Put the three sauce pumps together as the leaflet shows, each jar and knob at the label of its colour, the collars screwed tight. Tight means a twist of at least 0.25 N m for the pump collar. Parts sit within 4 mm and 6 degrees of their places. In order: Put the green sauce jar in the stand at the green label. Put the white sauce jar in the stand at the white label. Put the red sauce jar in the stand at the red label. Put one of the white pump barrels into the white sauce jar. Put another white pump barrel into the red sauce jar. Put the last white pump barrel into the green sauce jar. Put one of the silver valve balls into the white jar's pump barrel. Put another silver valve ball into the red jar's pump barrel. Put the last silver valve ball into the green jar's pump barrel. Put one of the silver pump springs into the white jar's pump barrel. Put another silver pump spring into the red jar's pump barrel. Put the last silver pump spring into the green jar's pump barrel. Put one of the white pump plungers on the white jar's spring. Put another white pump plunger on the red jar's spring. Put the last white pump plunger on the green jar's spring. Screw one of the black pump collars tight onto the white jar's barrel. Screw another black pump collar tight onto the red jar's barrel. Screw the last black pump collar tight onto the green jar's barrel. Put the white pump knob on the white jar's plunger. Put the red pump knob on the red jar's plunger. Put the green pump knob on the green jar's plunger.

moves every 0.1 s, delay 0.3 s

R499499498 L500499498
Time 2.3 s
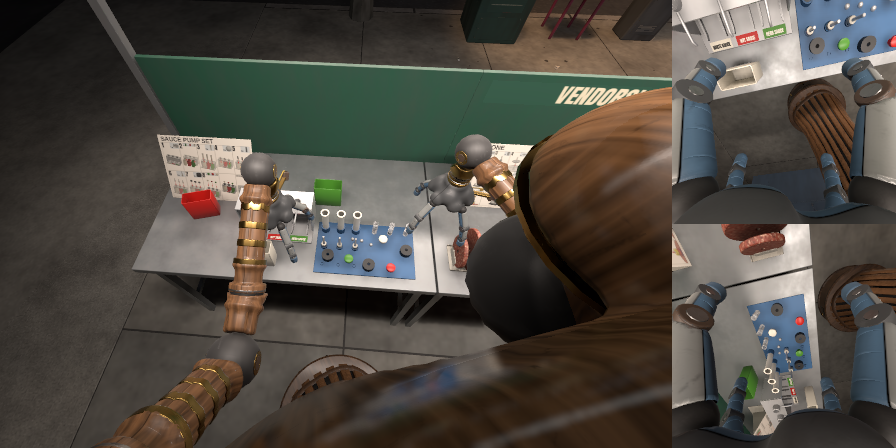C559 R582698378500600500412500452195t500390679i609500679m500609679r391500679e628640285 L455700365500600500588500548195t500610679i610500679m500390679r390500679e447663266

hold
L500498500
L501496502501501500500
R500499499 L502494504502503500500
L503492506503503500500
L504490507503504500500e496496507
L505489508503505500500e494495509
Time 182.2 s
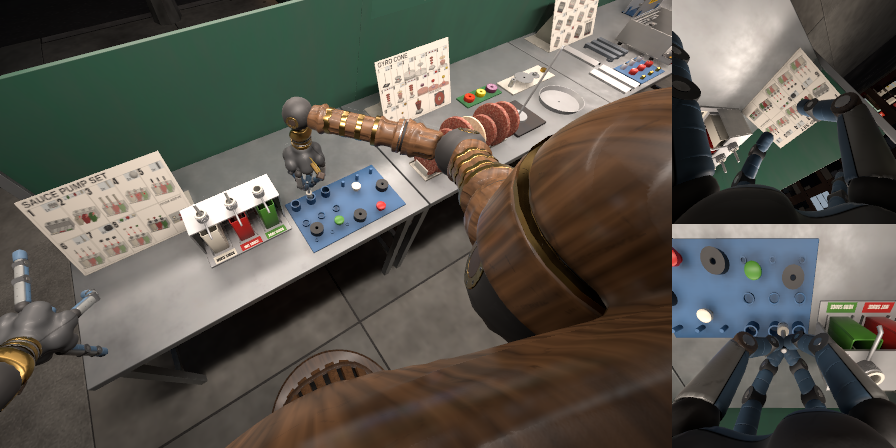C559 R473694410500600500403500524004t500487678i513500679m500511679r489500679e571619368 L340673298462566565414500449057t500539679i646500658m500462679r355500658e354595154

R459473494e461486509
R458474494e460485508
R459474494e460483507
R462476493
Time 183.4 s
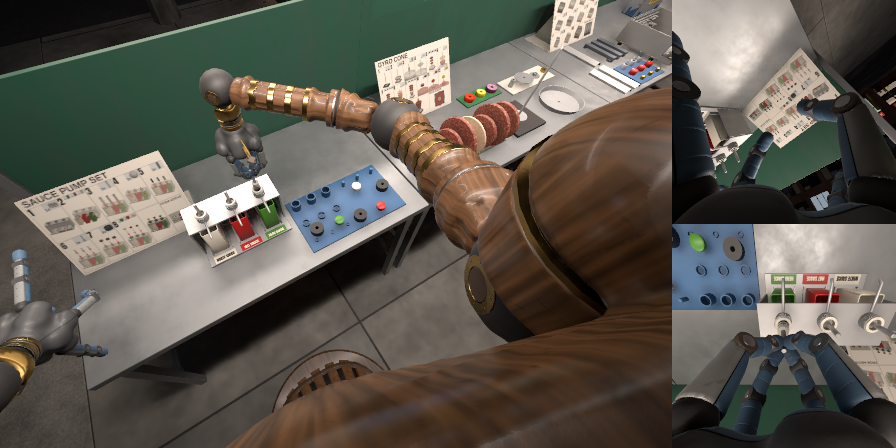C559 R432674404500600500403500524004t500487679i513500679m500511679r488500679e533606376 L340673298462566565414500449057t500539679i646500658m500462679r355500658e355595154

hold
hold
R501500500
R501503500
R501508499
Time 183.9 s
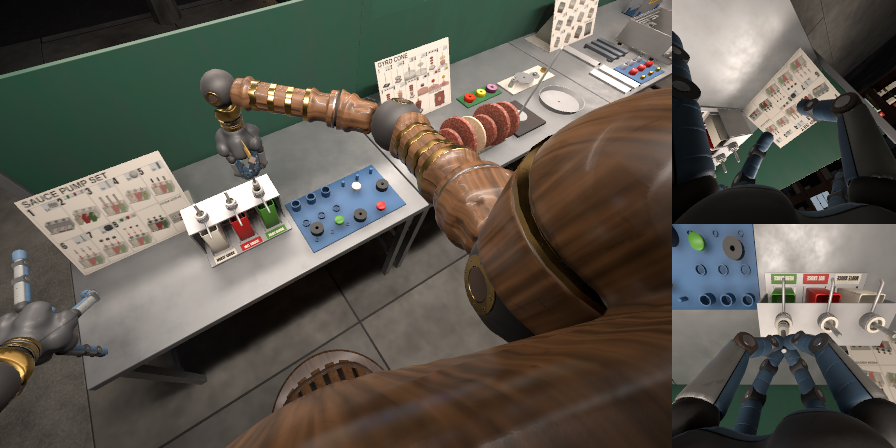C559 R432674404500600500403500524004t500487679i513500679m500511679r488500679e533606376 L340673298462566565414500449057t500539679i646500658m500462679r355500658e354595154

R502511499
R502507500
R502501500
hold
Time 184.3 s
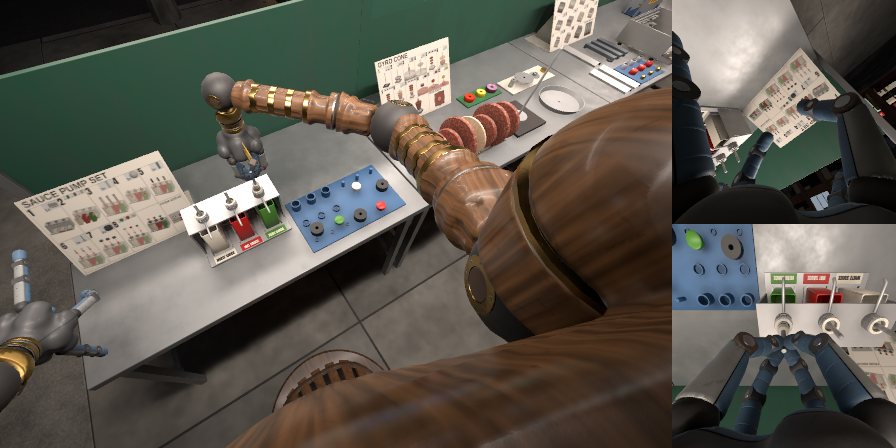C559 R432676404500600500403500524004t500487679i513500679m500511679r488500679e533607376 L340673298462566565414500449057t500539679i646500658m500462679r355500658e354595154

hold
R502505499t500511494i486500492m501484491r514499492
R502512500t500510494m501485491r514500492
R502515500t500503498i495500497m500495497r505500497e496503498
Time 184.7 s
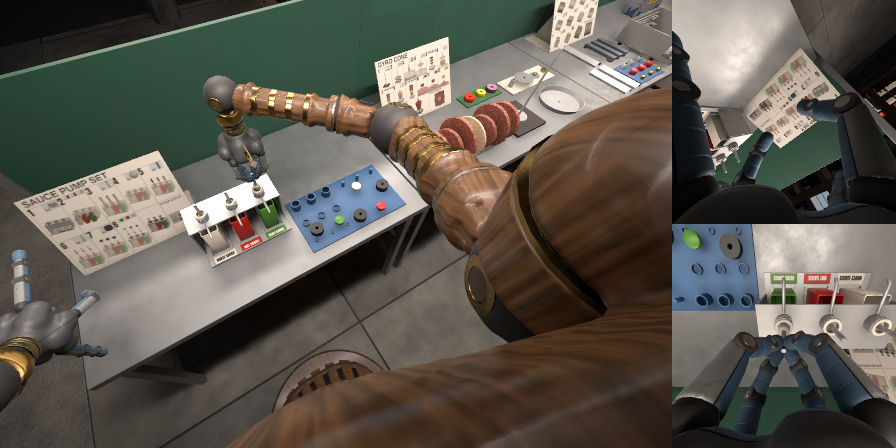C559 R432678404500600500403500524004t500487679i513500679m500511679r488500679e533608375 L340673298462566565414500449057t500539679i646500658m500462679r355500658e354595154

R502513500t500499500i501500500m500501500r499500500
R502507500t500498500i501500500m500502500r498500500
Rt500498500i502500500m500502500r498500500
Rt500498500i502500500m500502500r498500500
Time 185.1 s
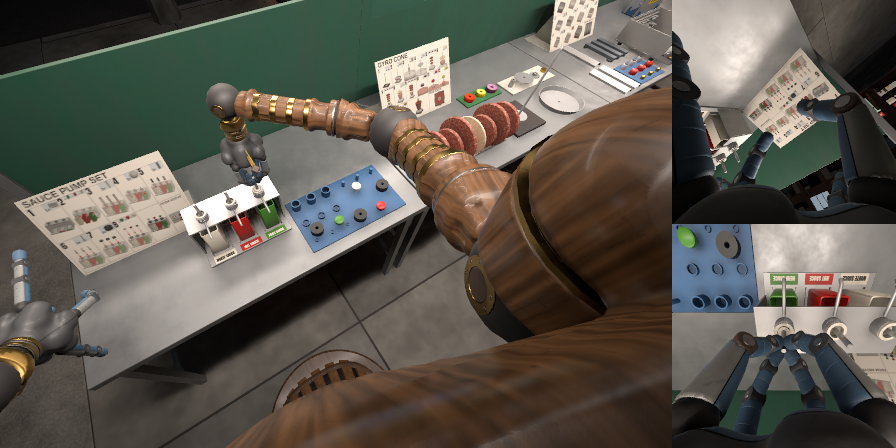C559 R433684405500600500403500524005t500486679i513500679m500511679r488500679e533609374 L340673298462566565414500449057t500539679i646500658m500462679r355500658e354595154

Rt500495500i506500500m500507500r494500500
Rt500494500i506500500m500509500r493500500
Ri505500500r494500500
Rm500504500r496500500
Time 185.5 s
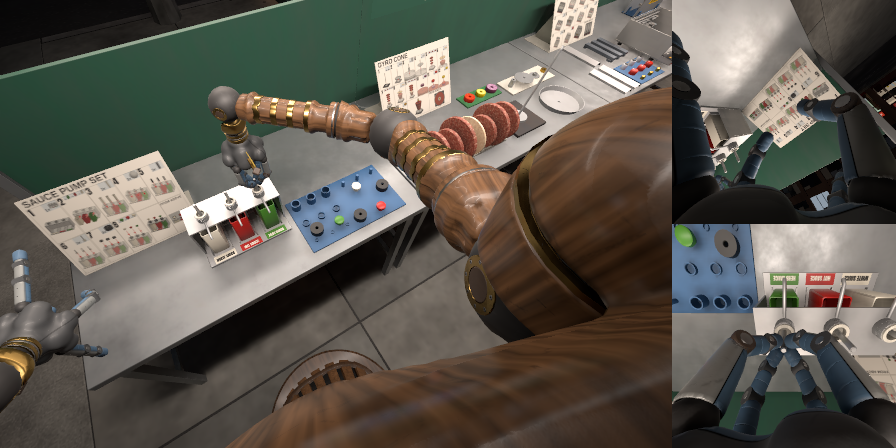C559 R433685405500600500403500524010t500484679i515500679m500513680r486500679e533610374 L340673298462566565414500449057t500539679i646500658m500462679r355500658e354595154

R502498499
R503487499
R506476498t500498500i503500500m500503499r497500500
R518478494500496500500t500492500i509500500m500508500r492500500
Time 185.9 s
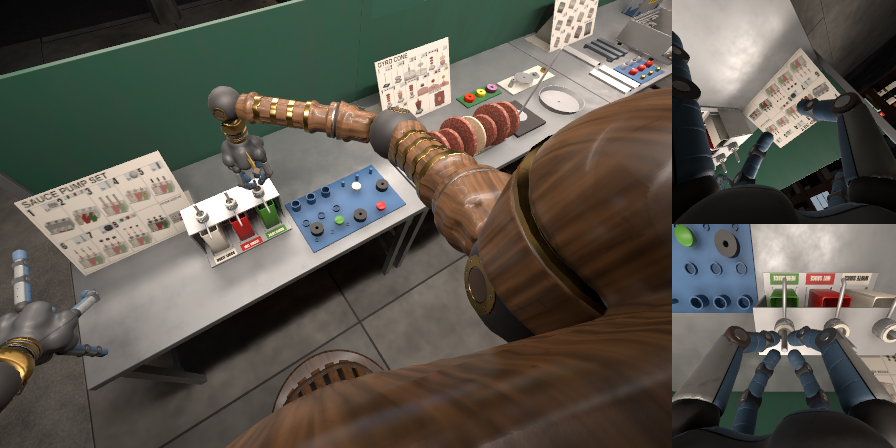C559 R433685405500600500403500524023t500478679i521500679m500522679r479500679e533610374 L340673298462566565414500449057t500539679i646500658m500462679r355500658e354595154

R530488491500492500500t500487500i514500500m500513500r487500500
R541499488499489500500t500483500i517500500m500517500r483500500e538504500
R547508485499487500500t500484500i516500500m500516500r483500500e544507497
R548517485499486500500t500490500e543511493
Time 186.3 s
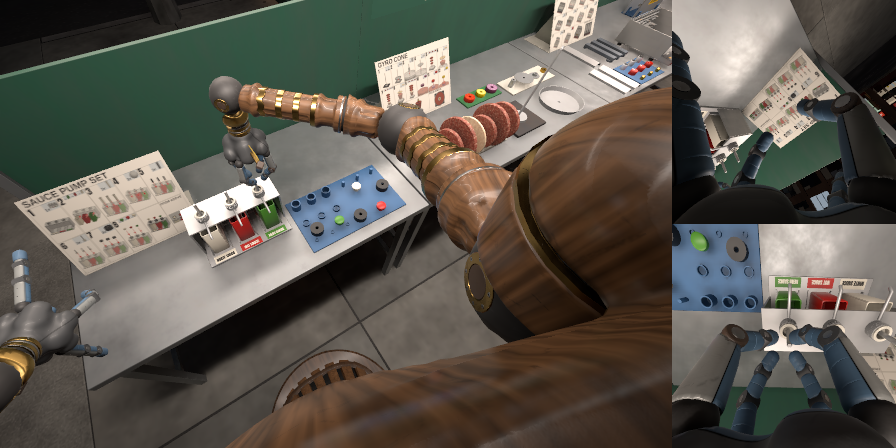C559 R436678403500600501402500521029t500476679i524500679m500524678r476500678e538608375 L340673298462566565414500449057t500539679i646500658m500462679r355500658e355595154

R545526485499485499500e540513490
R540533486499485499500e534514488
R536536487499485499500m500501500e530514487
R532535488500485499500e526511488
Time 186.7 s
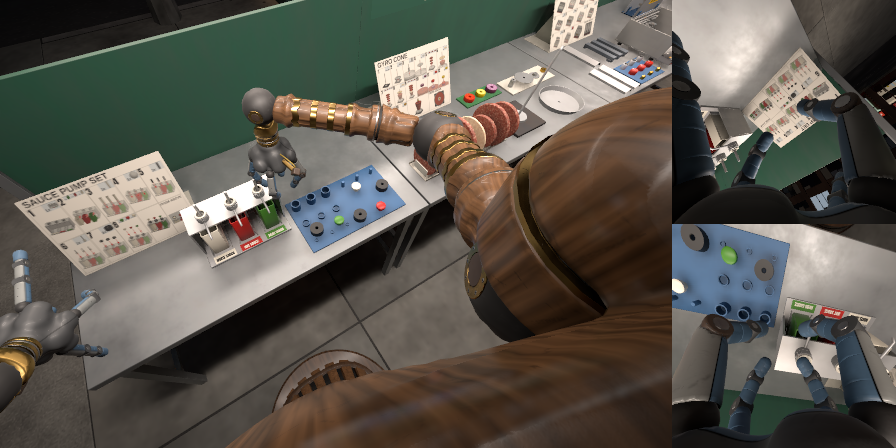C559 R457683397499600501400499499067t500456679i543500679m500543679r457500678e557612374 L340673298462566565414500449057t500539679i646500658m500462679r355500658e354595154

R528532490500485500500e522509490
R524533492500487500500e517509490
R521536493500490500500e513511489
R518541495500495500500e508514488
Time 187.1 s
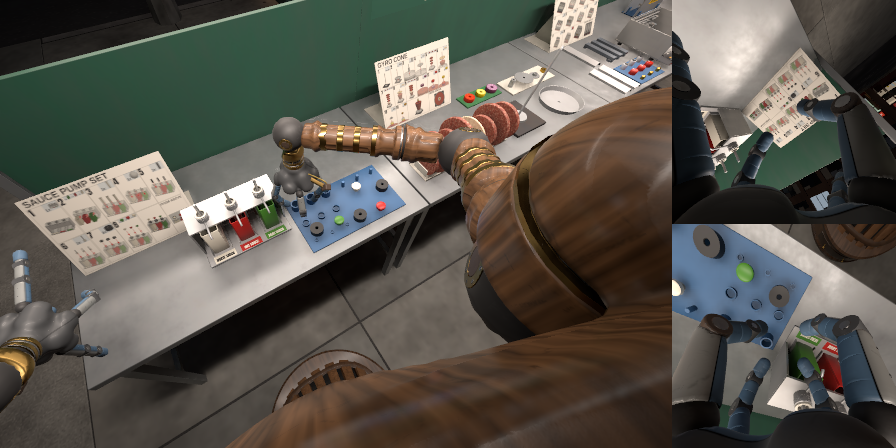C559 R472698392500600501403500476069t500455679i544500679m500544679r455500678e572618368 L340674298462566565414500449057t500539679i646500658m500462679r355500658e354595154

R515544497e503517488
R509539497500500500500e498515490
R504529498
R502515499
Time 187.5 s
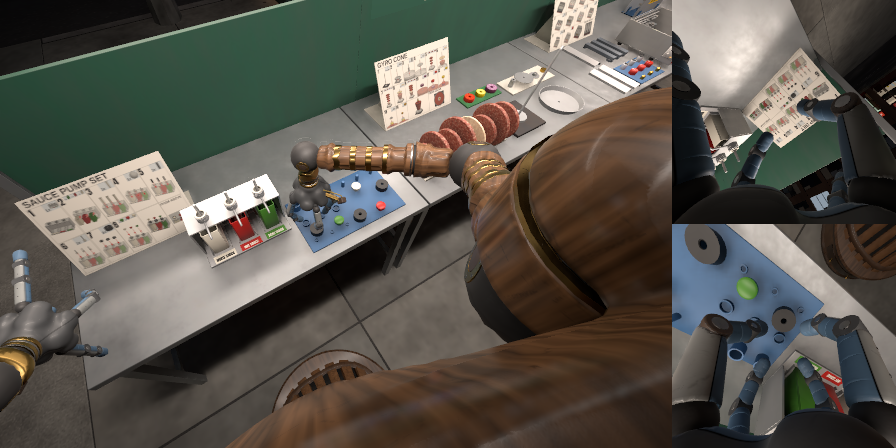C559 R480716389500600500407500464069t500455679i544500679m500544679r455500678e579623363 L340673298462566565414500449057t500539679i646500658m500462679r355500658e354595154

R502504499
hold
R501500499
hold
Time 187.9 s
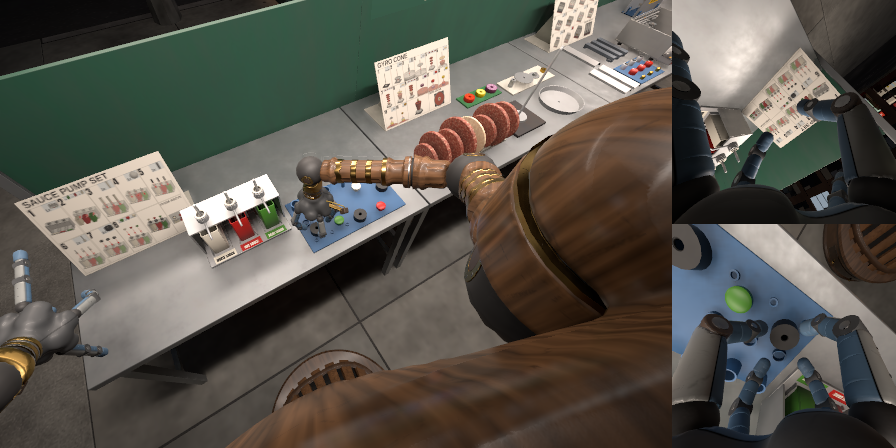C559 R482727389500600500407500464069t500455679i544500679m500544679r455500678e578628360 L340674298462566565414500449057t500539679i646500658m500462679r355500658e354595154

hold
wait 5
R501508499
R501517499t500503500i498500500m500497500r502500500
R501520499t500505500i496500500m500495500r504500500
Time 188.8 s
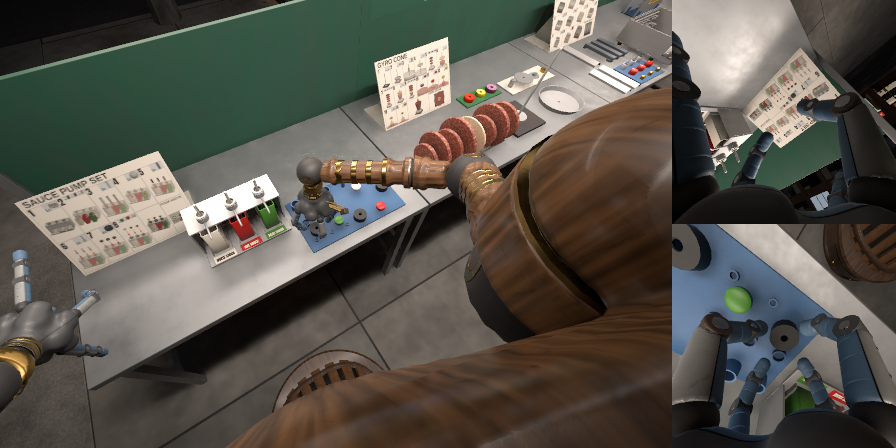C559 R482727389500600500407500464069t500455679i544500679m500544679r455500678e578629360 L340674298462566565414500449057t500539679i646500658m500462679r355500658e354595154

R501517499500500500500t500505500i496500500
R501510499t500505500i496500500m500495500r504500500
Rt500505500i496500500m500495500r504500500
Rt500505500i496500500m500495500r504500500
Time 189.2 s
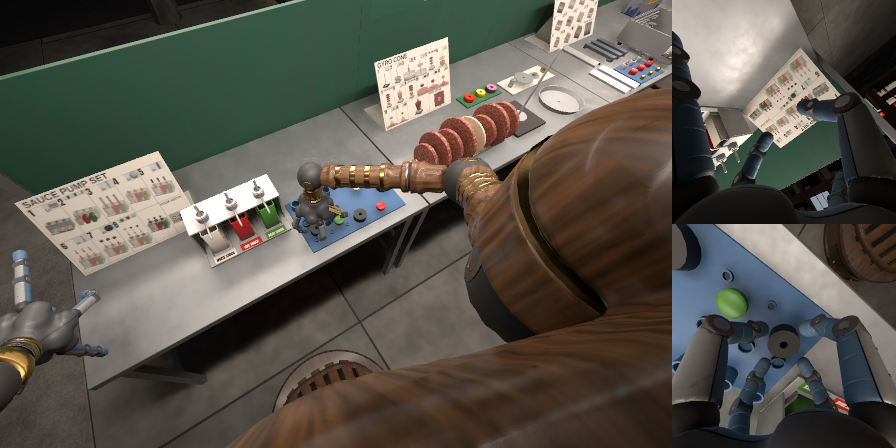C559 R482732389500600500407500464066t500457679i543500679m500543679r456500678e577631358 L340674298462566565414500449057t500539679i646500658m500462679r355500658e354595154

Rt500505500i496500500m500495500r504500500
Rt500505500i496500500m500495500r504500500
Rt500505500i496500500m500495500r504500500
R501498500t500499500i495500501m500500499r504500501
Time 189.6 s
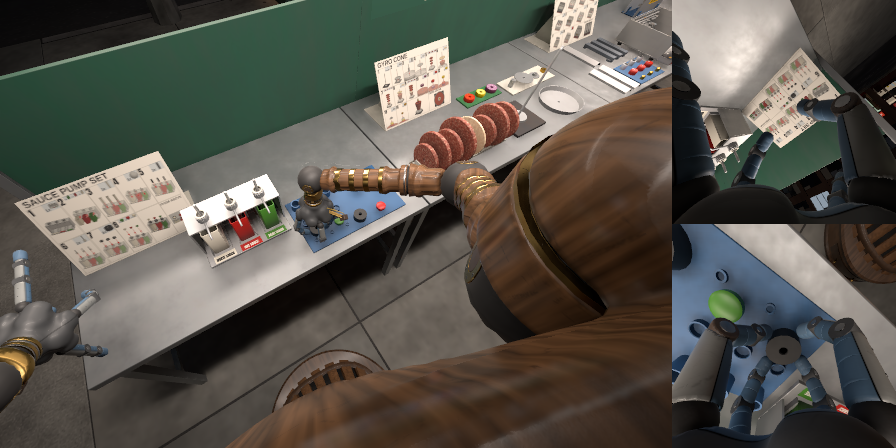C559 R482736389500600500407500464052t500464679i538500679m500536679r461500678e576632358 L340674298462566565414500449057t500539679i646500658m500462679r355500658e354595154

R501487499t500499499i495500500m500500499r504500500
R500474499t500502499i499500500m500497499r501500500
R497462499t500507498i494500497m500491498r506500497e504485511
R494454499t500511497i489500495m500486495r511500495e501481514
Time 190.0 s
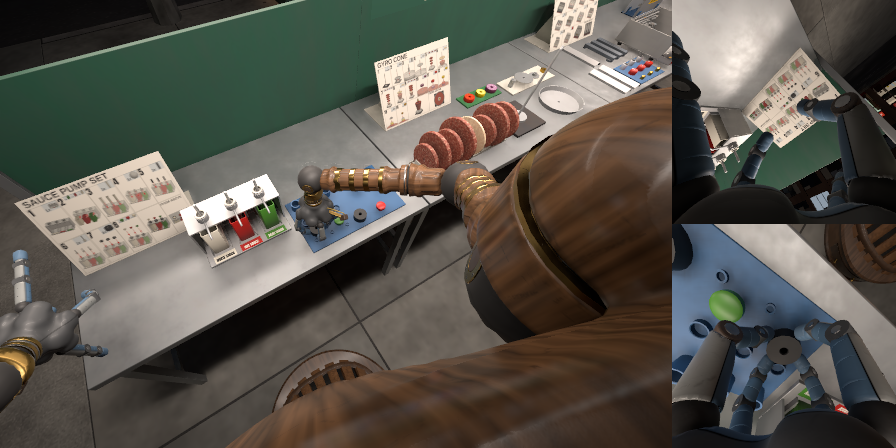C559 R482736389500600500407500464047t500467680i534500679m500534680r465500679e576632358 L340674298462566565414500449057t500539679i646500658m500462679r355500658e354595154

R486452498t500512495i484500492m500482492r515500493e494482515
R479455498
R476463497499498500500i486500493
R476471497499494500500
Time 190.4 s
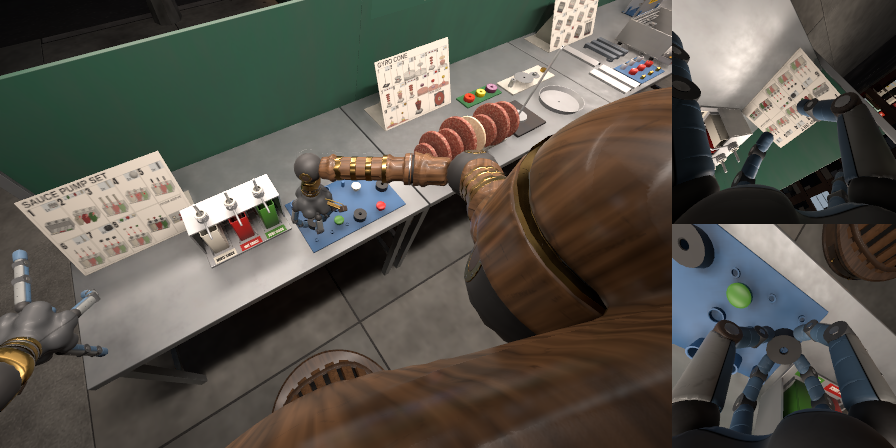C559 R481723388500600500407500464046t500468679i533500679m500534679r466500679e579626361 L340673298462566565414500449057t500539679i646500658m500462679r355500658e354595154

R478478496500489500500
R479483496500485500500
R476484496500484500500
R471482497500485500500e470484513
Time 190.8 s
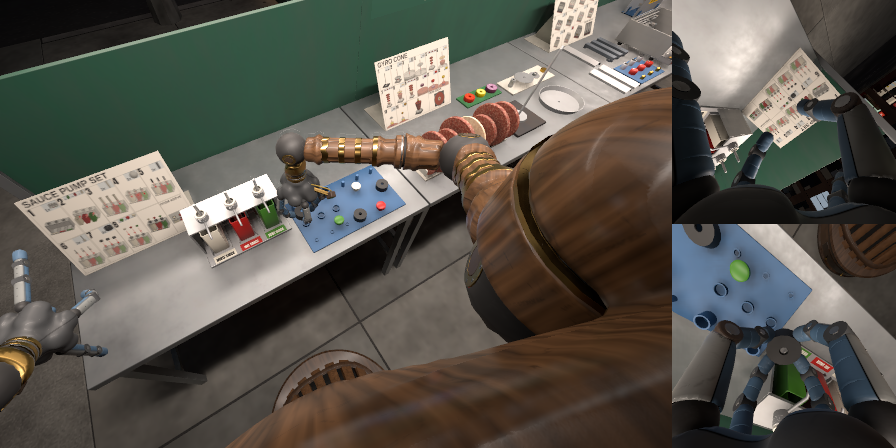C559 R470703387500600500408500460044t500469679i532500678m500533679r467500678e572620367 L340673298462566565414500449057t500539679i646500658m500462679r355500658e354595154

R463480496500485501500e463483513
R457477495500485501500e457483512
R456476494500485500500t500511495i487501494e455484509
R457475494500484501500e456482507
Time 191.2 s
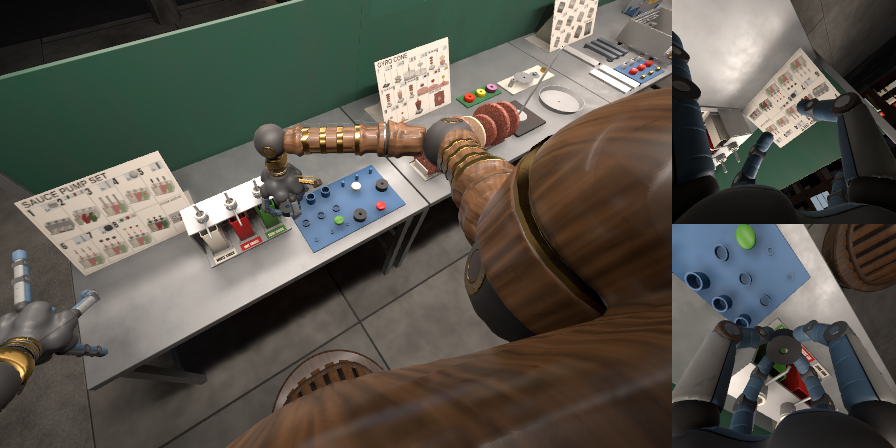C559 R460697386500600500418500442044t500469679i532500678m500533679r467500678e561614373 L340673298462566565414500449057t500539679i646500658m500462679r355500658e354595154

R459476495500483501500
R460476497500483501500
R462479496500483501500
R463482496501483501500
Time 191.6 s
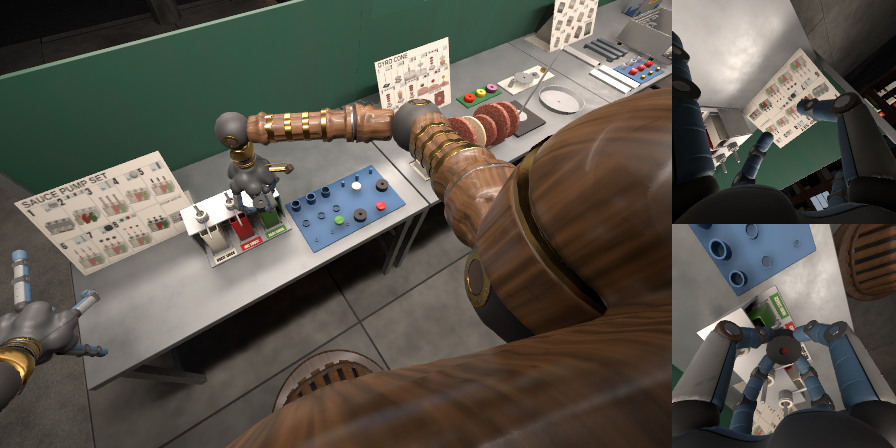C559 R439686383500600500437500422044t500469679i532500678m500533679r467500678e543606377 L340674298462566565414500449057t500539679i646500658m500462679r355500658e354595154

R461483496501487501500e457484496
R457483495500490501500e453482493
R455488495500490501500
R457492495501489501500
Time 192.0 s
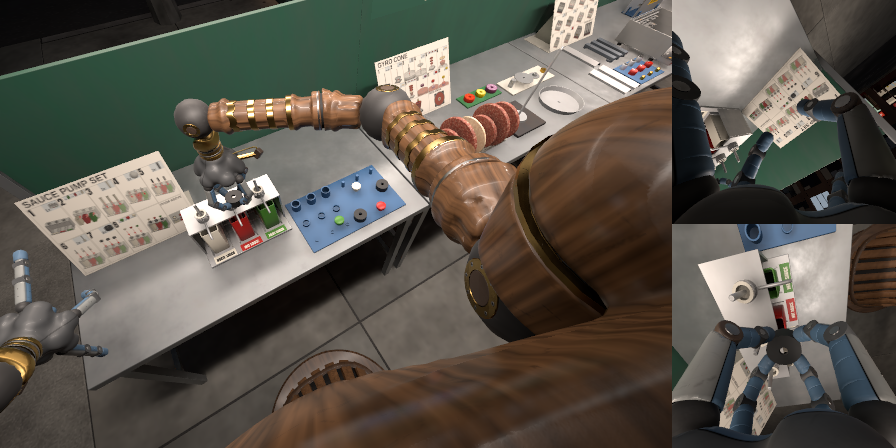C559 R420677382500600500460500408044t500469679i532500678m500533679r467500678e525599377 L340674298462566565414500449057t500539679i646500658m500462679r355500658e354595154

R465496496501489501500
R474500497501491501500
R483510498501495501500
R490516498
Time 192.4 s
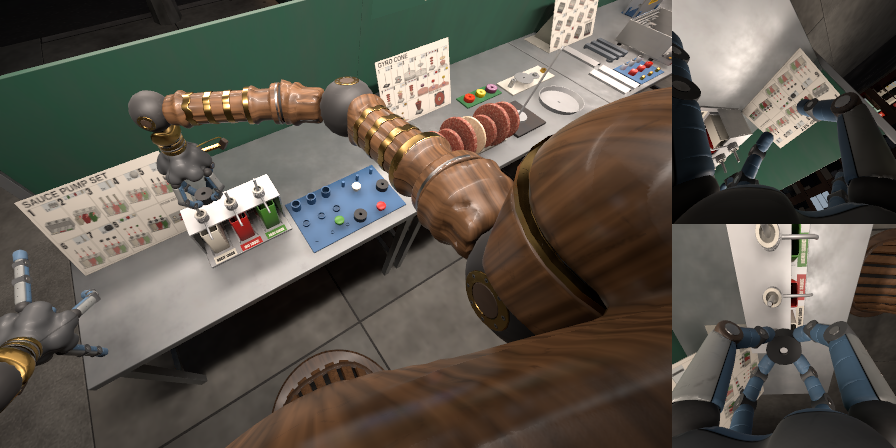C559 R400671380500600499476499403044t500469679i532500678m500533679r467500678e505592372 L340674298462566565414500449057t500539679i646500658m500462679r355500658e355595154

R496512499t500512495i488500495r513500494
R500504500
R502501500
hold
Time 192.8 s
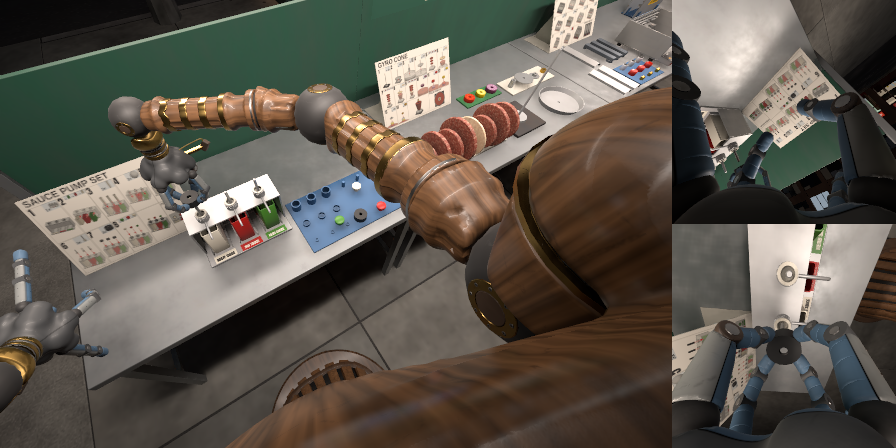C559 R391675379501600499485500401044t500469679i532500678m500533679r467500678e495593367 L341673298462566565414500449057t500539679i646500658m500462679r355500658e355595154

hold
hold
R502500500m499482492r513500495
R502503500
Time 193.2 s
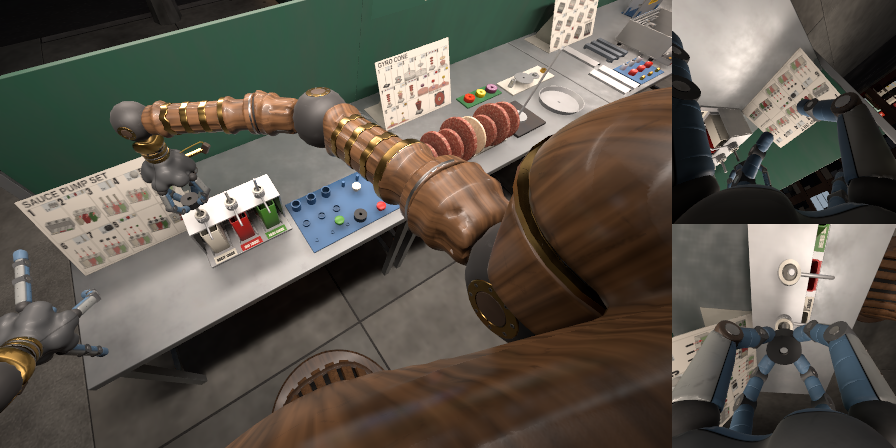C559 R390677379500600500485500401044t500469679i532500679m501533679r467500678e494594367 L341673298462566565414500449057t500539679i646500658m500462679r355500658e355595154

R502510500
R502516499
R502518498500499500500e494506494
R502516499
R502509499
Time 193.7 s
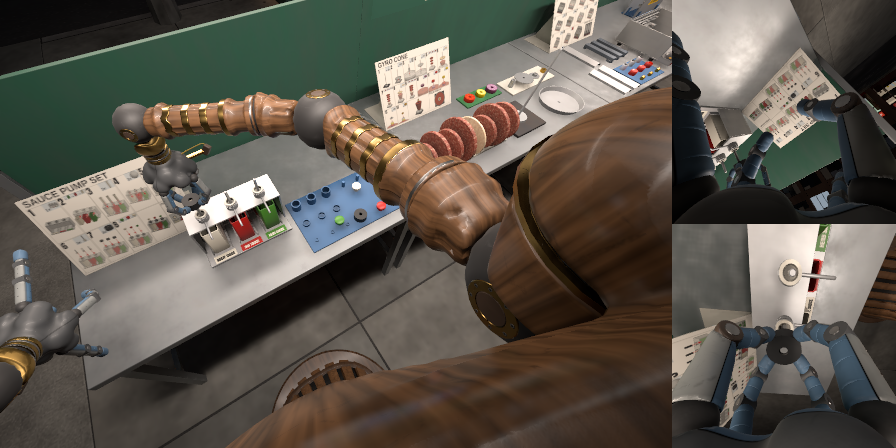C559 R390678379500600500485500401044t500469679i532500678m500533679r467500679e494595366 L341673298462566565414500449057t500539679i646500658m500462679r355500658e355595154

hold
hold
hold
R502499500
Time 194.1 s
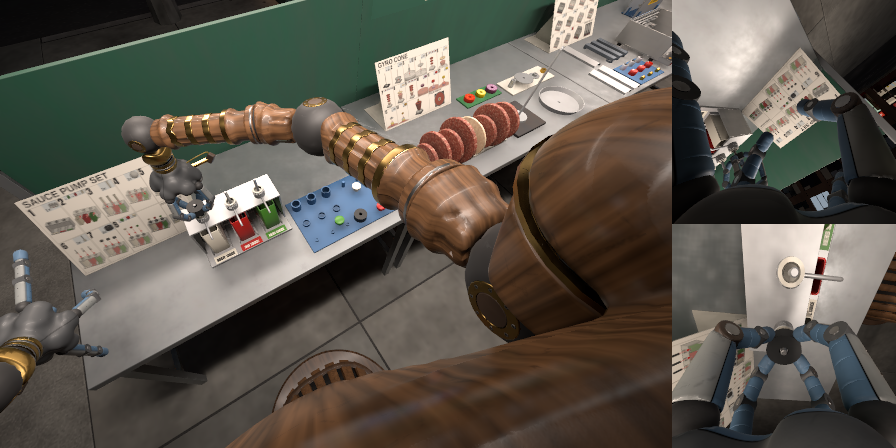C559 R391686379500600500486500401044t500469679i532500678m500533679r467500679e493598365 L341674298462566565414500449057t500539679i646500658m500462679r355500658e355595154

hold
hold
hold
hold
R502506500500493500500t500512494i489501496m499481491r513499495
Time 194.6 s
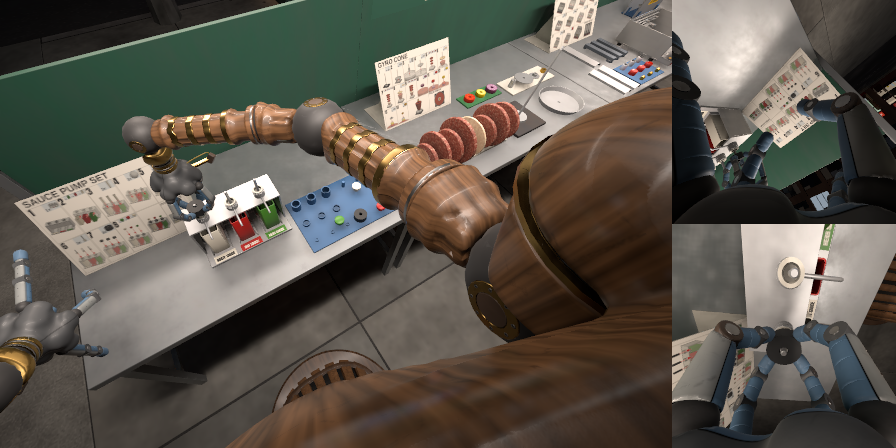C559 R391687379500600500486500401044t500469679i532500678m500533679r467500679e493598365 L341674298462566565414500449057t500539679i646500658m500462679r355500658e355595154

R502513500500485500500
R502516500500483500500
R502514500500483500500
R502510499500483501500
R502507499501488501500
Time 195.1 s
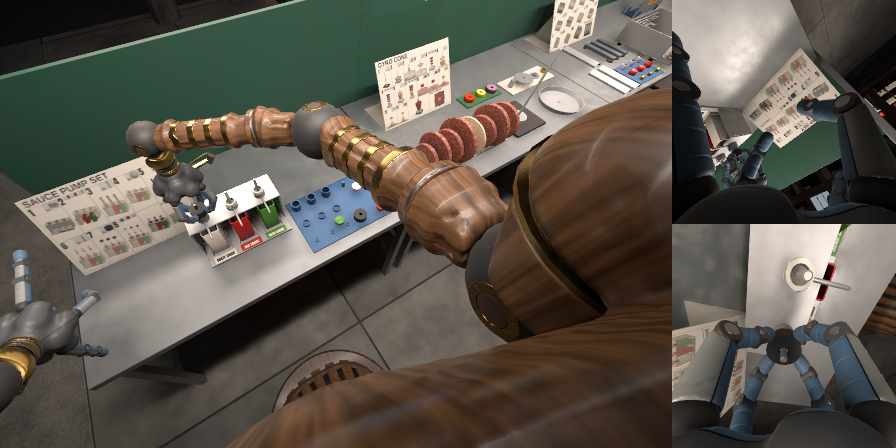C559 R391691379500600500500500400044t500469679i532500679m500533679r467500679e493599364 L341674298462566565414500449057t500539679i646500658m500462679r355500658e355595154

R503504499501513500500e497517491
R503503499500539500500e498535483
R503503499499549500500e497543476
R503503499500550500500e495534478
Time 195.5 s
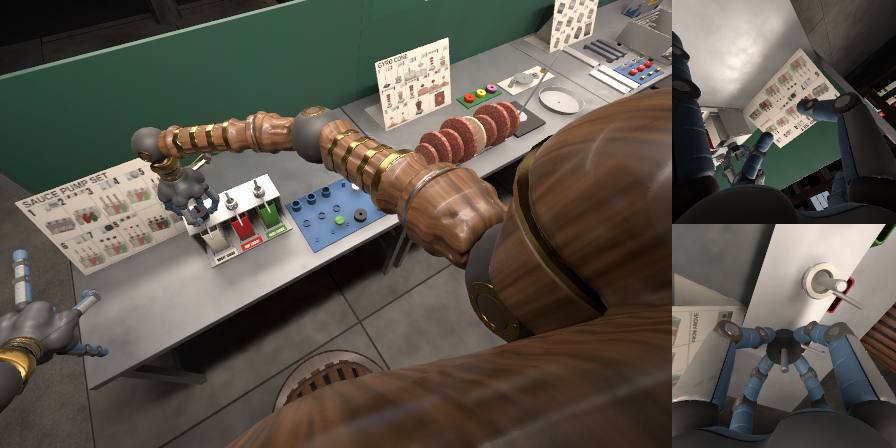C559 R391694379500600500521500402044t500469678i531501679m499533679r466500679e493601363 L341674298462566565414500449057t500539679i646500658m500462679r355500658e355595154

R503503500500550499500
R503503500500550499500i490499496m500480491r513500495
R503503500500549500500
R503503500500549500500
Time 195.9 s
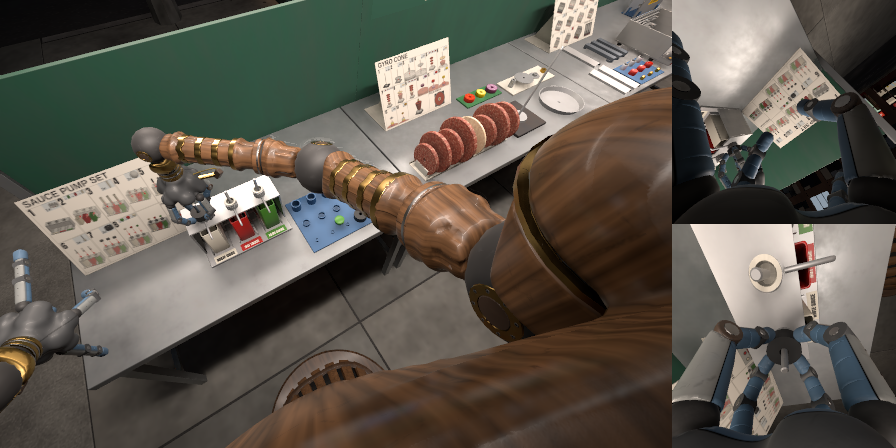C559 R391694379500600500448500415044t500470678i531501679m500534679r467500679e493616356 L340673298462566565414500449057t500539679i646500658m500462679r355500658e355595154

R503503500500550500500
R502503501500550500500e495505492
R502503501500550500500
R503503501501550500500
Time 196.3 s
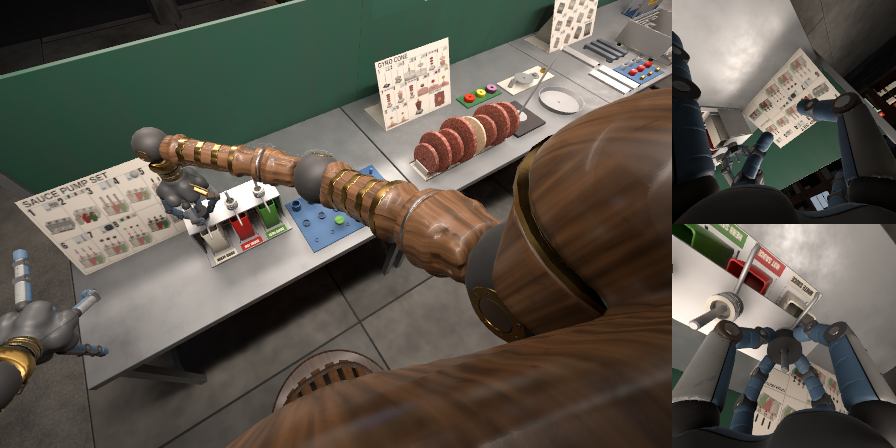C559 R391694379500600500406500465044t500470678i532500679m501534679r467501679e492621352 L341673299462566565414500449057t500539679i646500658m500462679r355500658e355595155

R503503501501549500500i488501495m497480490r511498495
R503503501500549500500e494504493
R503503501500550500500
R503502502501550499500
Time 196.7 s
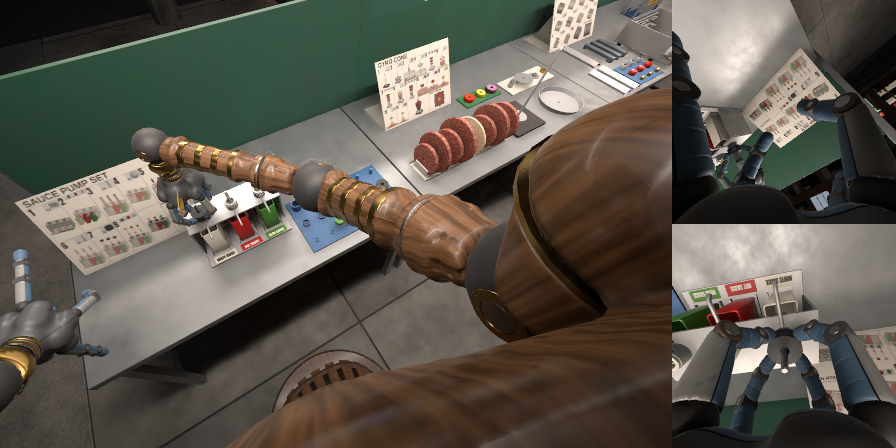C559 R390695379500600500412500548044t500470678i533499679m502533679r468502678e491624349 L340673299462566565414500449057t500539679i646500658m500462679r355500658e354595155

R504502501501550499500
R504502501501550500500i488503495m496481491r510498496
R504502501501549500500e496505493
R504502501501549500500e495504493
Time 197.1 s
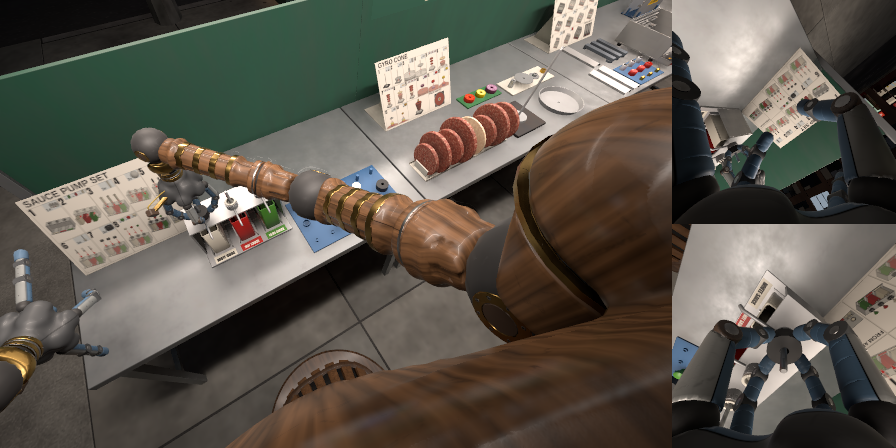C559 R390695379500600499469501595044t500469678i532499679m502533678r468501678e489627345 L341674299462566565414500449057t500539679i646500658m500462679r355500658e355596155

R504502501501550500500e494504492
R504502501501550499500
R504502501500550499500
R505502500500550499500
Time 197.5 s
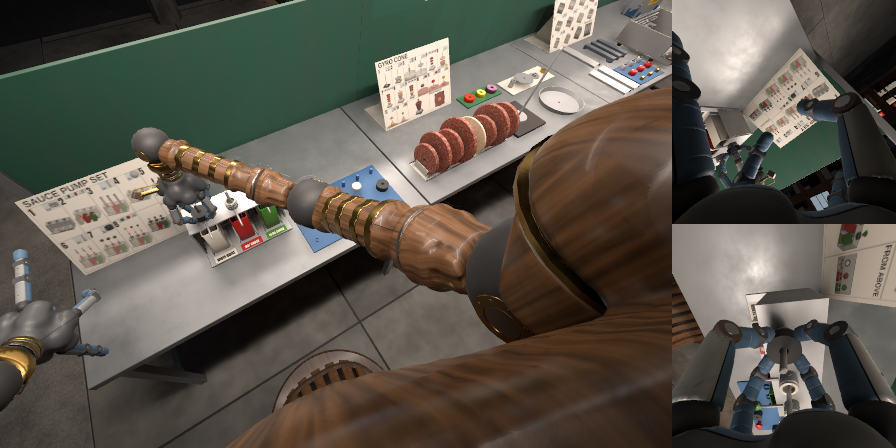C559 R390695379499600499542501591044t500469678i532499678m501533678r467500678e489630342 L341673299462566565414500449057t500539679i646500658m500462679r355500658e355595155

R505502500501547499500
R505502500501530499500
R504502500501511499500i490502497r512501496
hold
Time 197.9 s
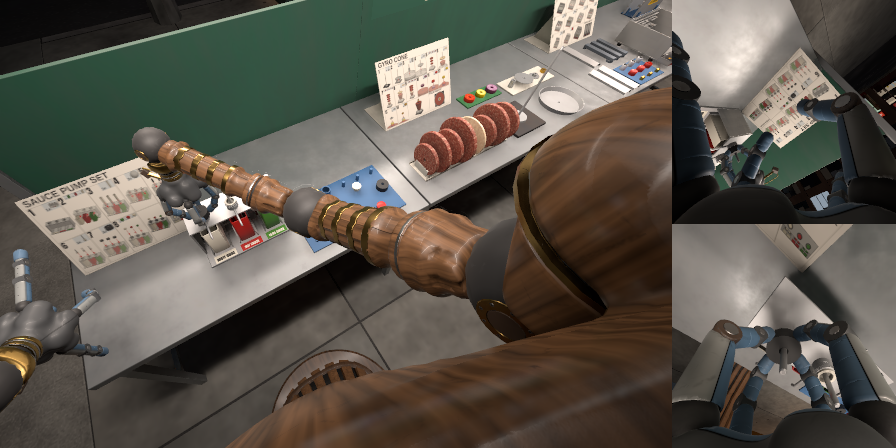C559 R390695379499600499589501545044t500468678i532499678m500532678r467499678e487632337 L341673299462566565414500449057t500539679i646500658m500462679r355500658e355595154

hold
R504502500500522499500e496497499
R504502499500542499500t500511496i491502497m499484493r510501496
R504502499500532499500t500505498i496501498m500493497r504500498
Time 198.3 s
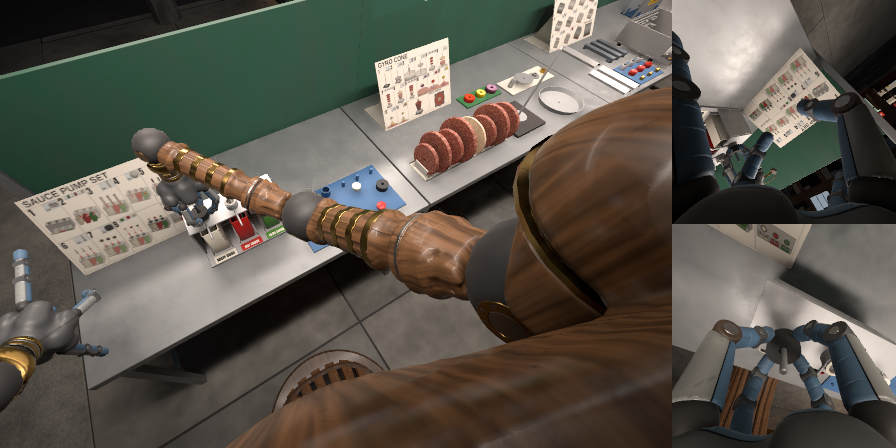C559 R390695379499600500598501520044t500468678i532500679m500532678r467499679e486633335 L341673299462566565414500449057t500539679i646500658m500462679r355500658e355595154

R504502499500513499500t500499500i501500500m500501500r500499500
R504502500500503499500t500499500i501500500r499500500
R504502500500499499500t500498500i502500500m500502500r498500500
R503501500500483499500t500499500i502500500m500502500r498501500
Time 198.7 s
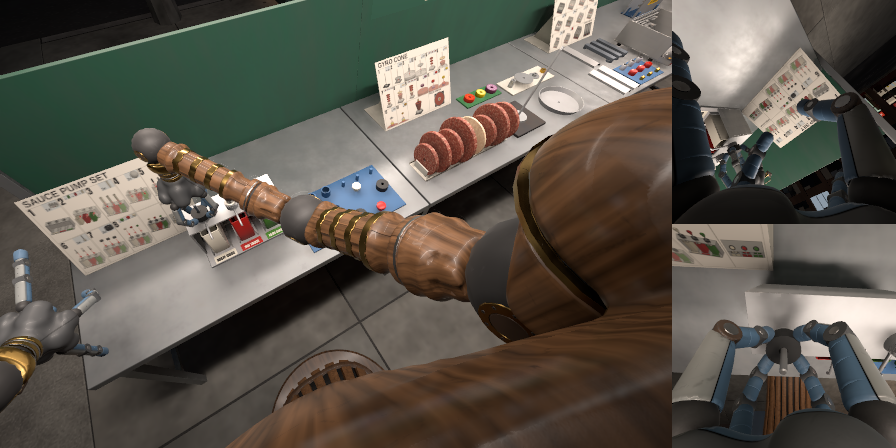C559 R390695379499600500598501479045t500468679i532499679m500533678r466499679e485634334 L341673299462566565414500449057t500539679i646500658m500462679r355500658e355595154

R503500500500464500500t500496499i505500500m500505500r496501500
R502499499500454500500t500494499i507500500m500506500r494501500
R502498499500452500500t500495499i506501500e502492511
R502498500500452501500t500497500r498500500
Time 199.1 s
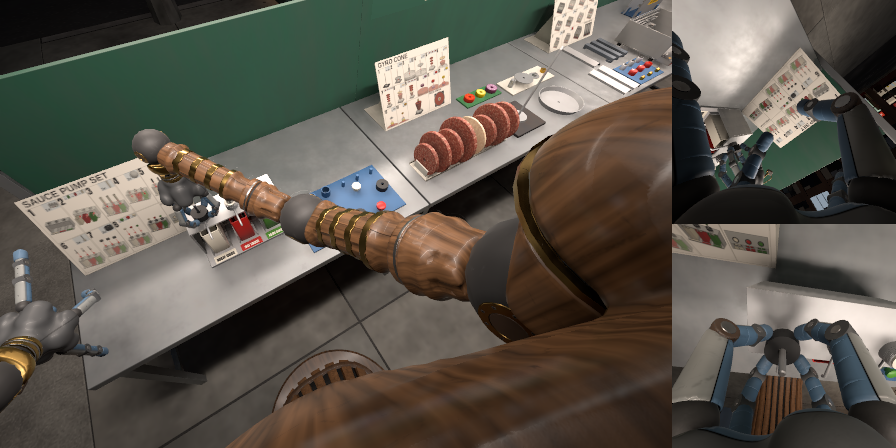C559 R391696379500600500600500497051t500464679i534499679m500535678r463499679e485633334 L341673299462566565414500449057t500539679i646500658m500462679r355500658e355595154

R502498500500452501500t500500501
R501499500500452500500
R501499500499452500500
R502499500499452500500e500488511
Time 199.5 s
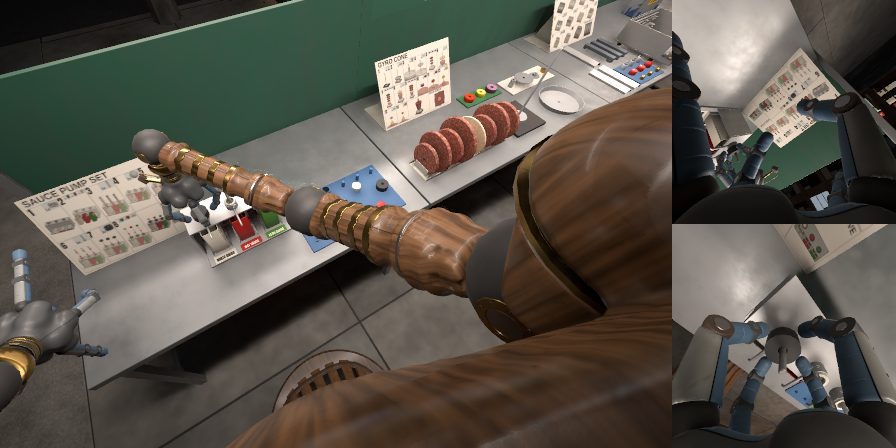C559 R391695379500600500575500566062t500458678i541500679m500540679r459500679e487632338 L341673298462566565414500449057t500539679i646500658m500462679r355500658e355595154

R501498500500452500500
R502499500500452500500
R502499499499452500500
R501498499499453500500
